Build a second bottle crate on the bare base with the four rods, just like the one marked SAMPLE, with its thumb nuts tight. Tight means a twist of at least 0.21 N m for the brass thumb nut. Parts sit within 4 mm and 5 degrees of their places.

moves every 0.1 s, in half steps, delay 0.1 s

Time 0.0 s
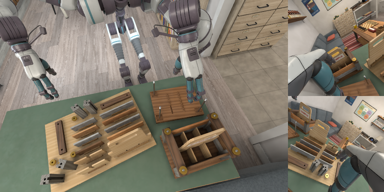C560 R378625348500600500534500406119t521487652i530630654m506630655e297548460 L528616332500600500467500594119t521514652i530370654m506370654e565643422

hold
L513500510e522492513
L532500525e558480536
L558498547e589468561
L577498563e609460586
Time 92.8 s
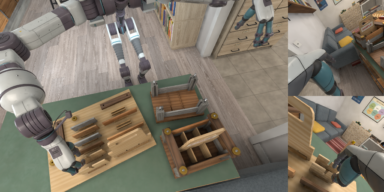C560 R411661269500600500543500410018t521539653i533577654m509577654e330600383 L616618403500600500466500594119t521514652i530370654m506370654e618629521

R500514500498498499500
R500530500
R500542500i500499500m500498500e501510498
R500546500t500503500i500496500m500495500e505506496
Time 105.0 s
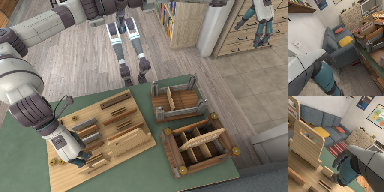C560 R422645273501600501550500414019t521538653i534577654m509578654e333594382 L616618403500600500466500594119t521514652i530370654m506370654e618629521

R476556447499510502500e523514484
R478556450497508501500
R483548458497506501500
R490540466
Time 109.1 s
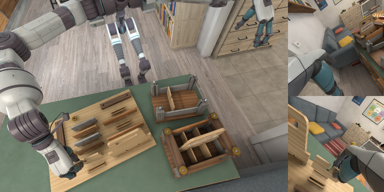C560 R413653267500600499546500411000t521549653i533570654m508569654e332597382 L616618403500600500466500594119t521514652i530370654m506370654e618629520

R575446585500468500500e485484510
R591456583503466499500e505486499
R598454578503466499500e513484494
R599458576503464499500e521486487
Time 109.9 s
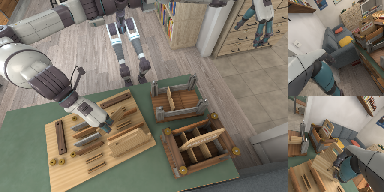C560 R448633302501600498581498441000t521549653i533570654m508569654e333590382 L616618403500600500466500594119t521514652i530370654m506370654e618629520

R604466567501464498500e555490469
R603474566501466498500e559488470
R600478563501468498500t503532486m499484492e561490471
R599480557501470498500e565490471
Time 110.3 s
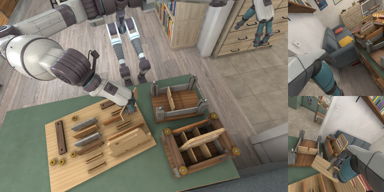C560 R470625317502600499594498465000t521549653i533570654m508569654e345587376 L616618403500600500466500594119t521514652i530370654m506370654e618629521

R596486553502472497500e567494472
R594494550501474498500e572498472
R591500546501476498500e573502473
R590504540501478498500e571504477
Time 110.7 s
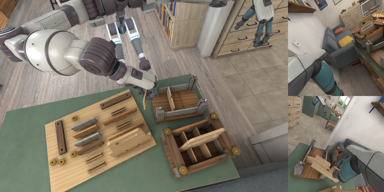C560 R491622329503600500599497486000t521549653i533570654m508569654e359585370 L616618403500600500466500594119t521514652i530370654m506370654e618629520

R585510537501478498500e572504479
R580516533501480498500
R578516529501484498500
R576524525501486498500
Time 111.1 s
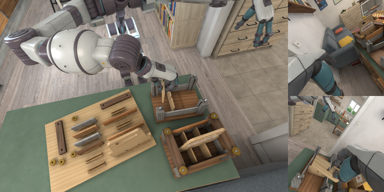C560 R510624337503600501600497502000t521549653i533570654m508569654e376586365 L616618403500600500466500594119t521514652i530370654m506370654e618629520

R570526522499486497500e564512489
R566530518498488499500
R563530516500490500500
R558534511501492498500
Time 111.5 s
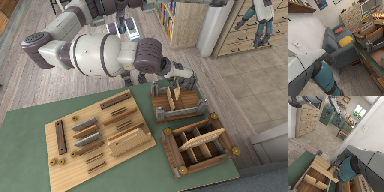C560 R526629342503600501599497512000t521549653i533570654m508569654e390589362 L616618403500600500466500594119t521514652i530370654m506370654e618629521

R553534508499492497500e549520496
R543530506498494499500e540514498
R532522505500496500500e531512499
R519512504e516508500
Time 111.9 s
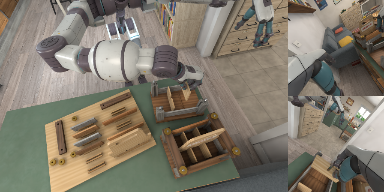C560 R537637344504600502598496518000t521549653i533570654m508569654e402594361 L616618403500600500466500594119t521514652i530370654m506370654e618629520

R504506500e504500500
hold
hold
R501504503497500498500
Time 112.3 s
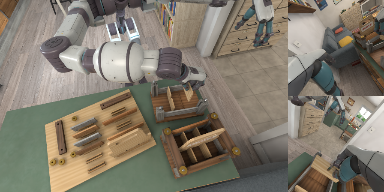C560 R539638344504600502598496519000t521549653i533570654m508569654e404594361 L616618403500600500466500594119t521514652i530370654m506370654e618629521

R501512503
R501532503
R502554501499500502500
R503570499499500506500e513522498
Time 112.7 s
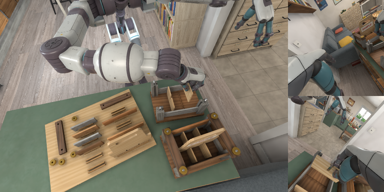C560 R540642344504600500598496519000t521549653i533570654m508569654e403596361 L616618403500600500466500594119t521514652i530370654m506370654e618629521

R503574499499500506500e510520499
R503574502499500506500e510524499
R503572502499500506500e514526499
R504558500499500506500
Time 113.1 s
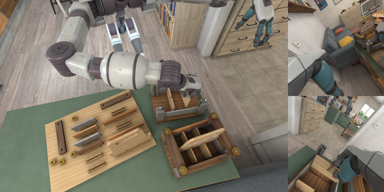C560 R540658344500600500598500519000t521549653i533570654m508569654e405601361 L616618403500600500466500594119t521514652i530370654m506370654e618629520

R502544501
R500528500499500502500t502531486i498483493
R500518500
R502510501499500502500
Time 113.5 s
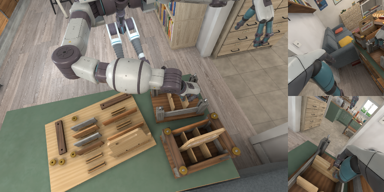C560 R540668344497600499598503519000t521549653i533569654m509569654e408606361 L616618403500600500466500594119t521514652i530370654m506370654e618629521

R503508502500500504500
R504504500
R506502501
R504502500499500497500
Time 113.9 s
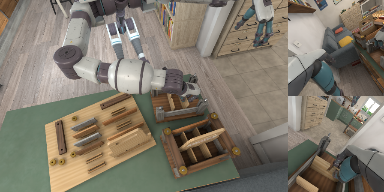C560 R541669344495600499598505519000t521549653i534569654m509569654e409606361 L616618403500600500466500594119t521514652i530370654m506370654e618629521

R502502501500500496500
R496502500502500492500
R491502499503500488500
R488504497503500488500
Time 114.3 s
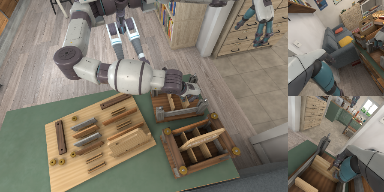C560 R541670344498600499598502519000t521549653i534569654m509569654e408608361 L616618403500600500466500594119t521514652i530370654m506370654e618629521

R488504497502500489500
R494504499
R497504501e496498500
hold
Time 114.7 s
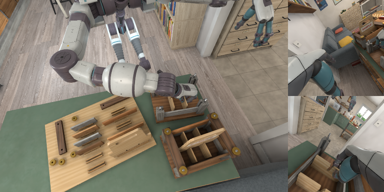C560 R540670344505600500598495518000t521549653i534569654m509569654e402611360 L616618403500600500466500594119t521514652i530370654m506370654e618629521

R499504502
hold
hold
R506496501494500510500
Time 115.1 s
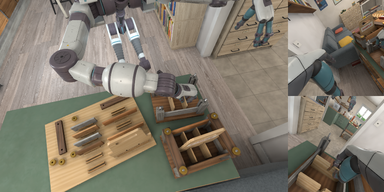C560 R539670344505600500598495518000t521549653i534569654m509569654e402611360 L616618403500600500466500594119t521514652i530370654m506370654e618629521

R512490503492500518500
R512494503493500517500
R506502501497500510500
R503504499
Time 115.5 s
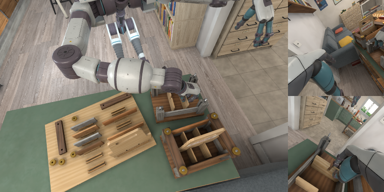C560 R541669344495600496598505518000t521549653i534569654m509569654e408606361 L616618404500600500466500594119t521514652i530370654m506370654e618629521

R503502499
R504500500
R502500501500500496500
R497502501501500491500
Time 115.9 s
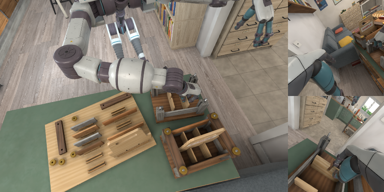C560 R542670344495600496598505518000t521549653i534569654m509569654e410605361 L616618403500600500466500594119t521514652i530370654m506370654e618629521

R491502499501500487500
R488502497503498488500e466514499
R488502497502498489500
R494504499
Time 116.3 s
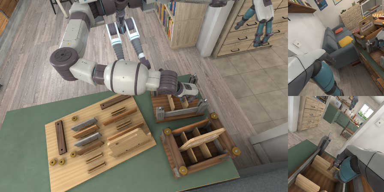C560 R540670344504600497598497518000t521549653i534569654m509569654e404608360 L616618403500600500466500594119t521514652i530370654m506370654e618629521

hold
hold
R500504500
hold
Rt503531486i496483492
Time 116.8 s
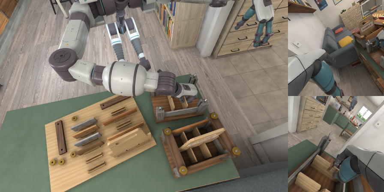C560 R540670344505600497598495518000t521549653i534569654m509569655e402609360 L616618403500600500466500594119t521514652i530370654m506370654e618629521

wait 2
Rt501516494i498491497m500491496
R500500500t499500500i500500501m500499500
Rt500499500i500501500m500501500
hold
Rt500500499i500501499m500501499
Ri500501500m500501500
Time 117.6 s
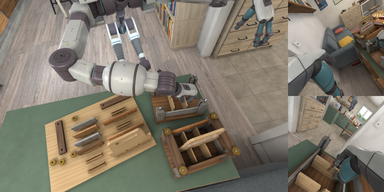C560 R540670344505600497598495518004t521546653i534571654m509570655e402609360 L616618403500600500466500594119t521514652i530370654m506370654e618629521

Rt500496500i500505500m499505500
Rt501492500i500509500m500508500
Rt501492500i499507500m500506500
Rt501496500i499503500
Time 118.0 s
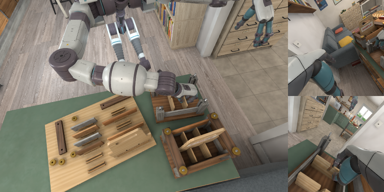C560 R540671344505600497598496519015t521541653i534577654m509576655e402609360 L616618403500600500466500594119t521514652i530370654m506370654e618629521

R500488500i499499501
R500464500
R500434500
R500404500e499450502
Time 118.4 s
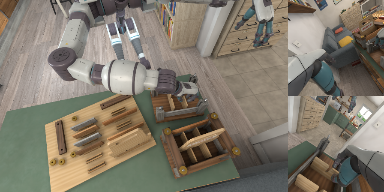C560 R540665344505600497598495518019t522539653i533578655m509578655e402608360 L616618403500600500466500594119t521514652i530370654m506370654e618629521

R489392496502504501500e486438504
R463398488502512501500e465438505
R435422476502520501500e439450506
R405450464502526501500e409462510
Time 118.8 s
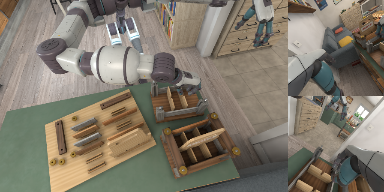C560 R535644342505600497599496512018t522539653i533578655m509578655e398596361 L616618403500600500466500594119t521514652i530370654m506370654e618629521

R388480458502530501500e393476514
R383492455502534501500e389482519
R383500455501534503500e394486524
R383504458501534503500e399490527
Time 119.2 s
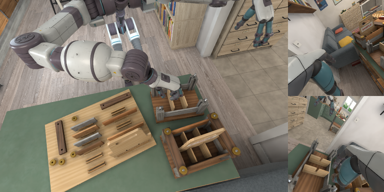C560 R510639333504600497599496488018t522539653i533578655m509578655e376590364 L616618403500600500466500594119t521514652i530370654m506370654e618629521

R383506458502534501500e403492532
R383510458502532501500e409500533
R384510456501532503500e415504534
R384512456502534504500e418504538
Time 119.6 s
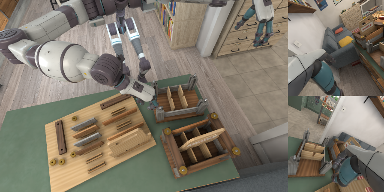C560 R485641324503600497593497464018t522539653i533577655m509578655e354589371 L616618403500600500466500594119t521514652i530370654m506370654e618629521

R386514457502534501500e424502539
R388518458502532501500e429508540
R390516459501530503500e437512537
R391518460501530503500e437512540
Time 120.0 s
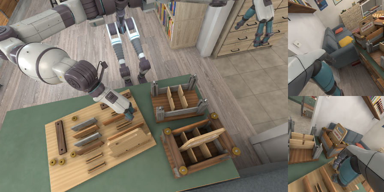C560 R460644315502600498581498442018t522539653i533577655m509578655e337590380 L616618403500600500466500594119t521514652i530370654m506370654e618629521

R396520460502530501500e446508538
R399522462502530501500
R403526464501528503500
R406530466501528503500
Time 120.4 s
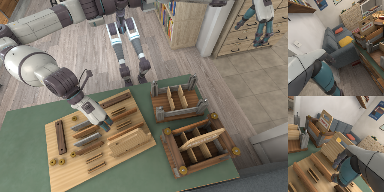C560 R437649306501600499566499425018t522539653i533577655m509578655e324593388 L616618403500600500466500594119t521514652i530370654m506370654e618629521

R412532468502526501500e466514531
R420538470500524500500e472512525
R427544474499520502500e475514523
R435550476501518503500
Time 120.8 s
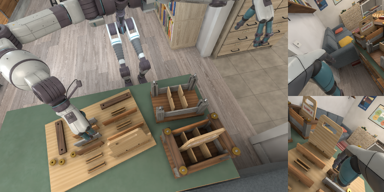C560 R418656300501600500551500414018t522539653i533577655m509578655e317597395 L616618403500600500466500594119t521514652i530370654m506370654e618629521

R451552481500514500500
R471552490500508500500
R486538496499504502500
R497518498
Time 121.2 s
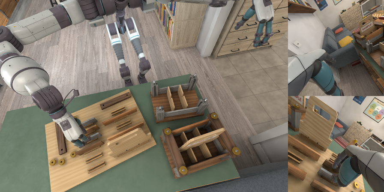C560 R409667296501600501543501410018t522539653i533577655m509578655e313601398 L616618403500600500466500594119t521514652i530370654m506370654e618629521

R500504500
hold
hold
R503506499
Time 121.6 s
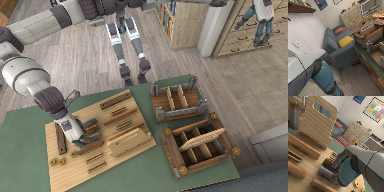C560 R409669296500600500543500410018t522539653i533577655m509578655e313602398 L616618403500600500466500594119t521514652i530370654m506370654e618629521

R504514500
R504528500
R500540500i500497500m500498500e501506498
R498544499t500504501i500494500m500495500e501508498
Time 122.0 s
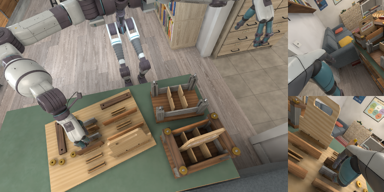C560 R409673296500600500543500410018t522539653i533577655m509578655e314602397 L616618403500600500466500594119t521514652i530370654m506370654e618629521

R500538500i500494500m500495500e501508498
R500524500t500505500i500493500m500495500e500502500
Rt500506500i500493500m500495500
Rt500506500i500493500m500495500
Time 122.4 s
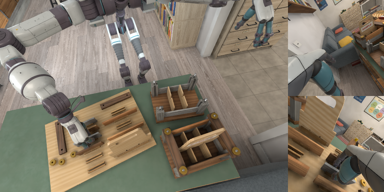C560 R409680296500600500543500410008t522543654i533570655m509572655e315604396 L616618403500600500466500594119t521514652i530370654m506370654e618629521

Rt500501500i500498499m500494500
Rt500509497i499493497m500497498
R500498500t502522492i497487495m499492495
R500478500t504535485i496482493m499487492
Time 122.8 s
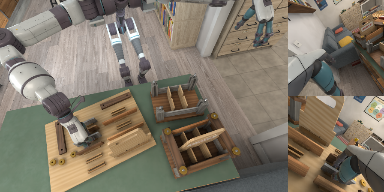C560 R409680296500600500543500410005t522543654i534568655m509569655e315604396 L616618403500600500466500594119t521514652i530370654m506370654e618629521

R500452500t504536484i495481492m499485492
R499440502t504536484i495480491m499484492
R499444502i496479491
R501466498
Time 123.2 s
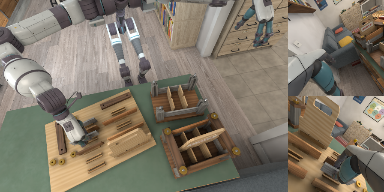C560 R409670296500600500543500409003t521546653i531568655m510569654e314602397 L616618403500600500466500594119t521514652i530370654m506370654e618629521

R503490499
Ri495482492m496483491
R500500500
R502496501
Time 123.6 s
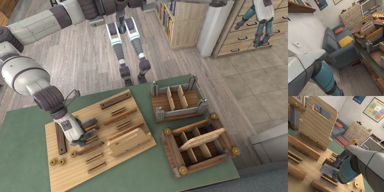C560 R409667296500600500543500410002t520545653i536566655m509570655e314601397 L616618403500600500466500594119t521514652i530370654m506370654e618629521

R516480509500492500500t508536484
R533460519498482499500e501484498
R550438529498470499500e507478495
R567422536500462500500e513478489
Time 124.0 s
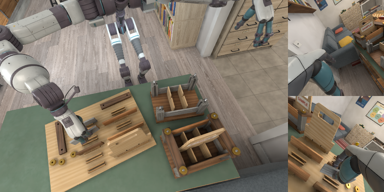C560 R414661299500600499551499414002t520545653i536566655m507570655e314600397 L616618403500600500466500594119t521514652i530370654m506370654e618629521

R577418542501460498500e522476483
R584422546499460497500e526476478
R589428549499462497500e530476476
R593436551501462498500t509536484i494481492e539478469
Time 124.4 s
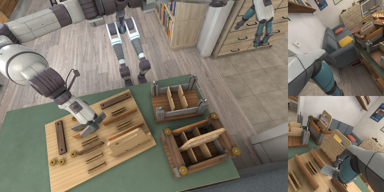C560 R431644309501600498574498433002t520545653i536566655m507570655e318595394 L616618403500600500466500594119t521514652i530370654m506370654e618629521

R596440553501464498500e545476466
R600444555501466498500e552476463
R601448554501466498500e557476461
R601452554501466498500e559478462
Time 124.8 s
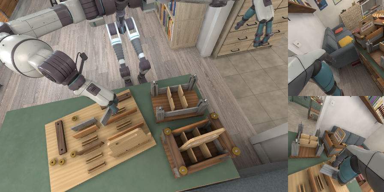C560 R452631320502600499589497455002t521545654i538565655m507570655e327589387 L616618403500600500466500594119t521514652i530370654m506370654e618629521

R601456556501468498500t508536484i490481491m500482490e563478463
R601458556502468497500e568478463
R598464554502468497500e569484464
R594476552501470498500i501479491m499486492e571490465
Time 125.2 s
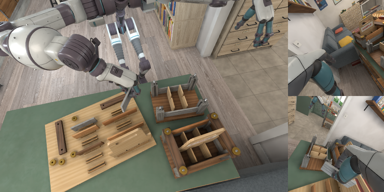C560 R474622332504600500598496478002t524545654i526569655m508566653e341584379 L616618403500600500466500594119t521514652i530370654m506370654e618629521

R591492550501472498500e569494468
R586504547501474498500t503536484m500489494e565502471
R571524541501478498500e556512475
R557540533501482498500t500535484i500478490e547518479
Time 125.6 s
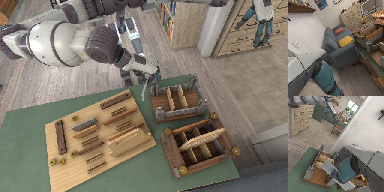C560 R494620343504600501600496499001t527545654i529569656m509565653e356583372 L616618403500600500466500594119t521514652i530370654m506370654e618629521

R540556523501488498500e530524485
R525558512499492497500t498535484m498490495
R512556507501496498500
R505542503501498498500
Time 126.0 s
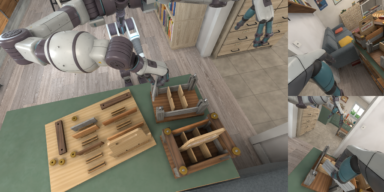C560 R501632348504600501600495507001t526546653i526569655m509565653e364587368 L616618403500600500466500594119t521514652i530370654m506370654e618629520

R501524503t497535485i503477491
R499508502
hold
Rt497536484i495481492m498486493
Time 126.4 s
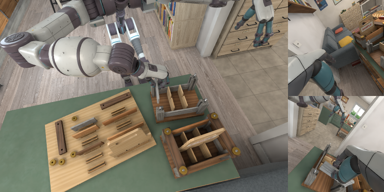C560 R502637348505600502600495508003t524544654i536567655m510568654e364591367 L616618403500600500466500594119t521514652i530370654m506370654e618629520

R500500500498498499500i494484493m498485492
R501504498494494499500
R501512498489488498500t507535485m498483491
R502528501e498510499
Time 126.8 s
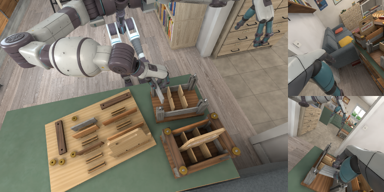C560 R502637348506600499599495511000t515547653i535564654m510570655e364591367 L616618403500600500466500594119t521514652i530370654m506370654e618629520

R500544500t510534485i495487494m497482490e498512499
R500546500
R500540500t511532486m498481490
R499532502
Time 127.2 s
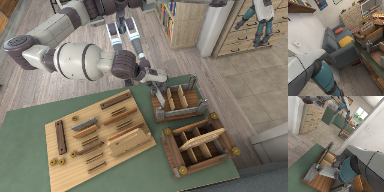C560 R502646348506600497599495514000t515548652i535564654m508570655e364594367 L616618403500600500466500594119t521514652i530370654m506370654e618629521

R499522502t513532486i495486494
R500510500498500499500
hold
Rt512533485i495484493m495481489
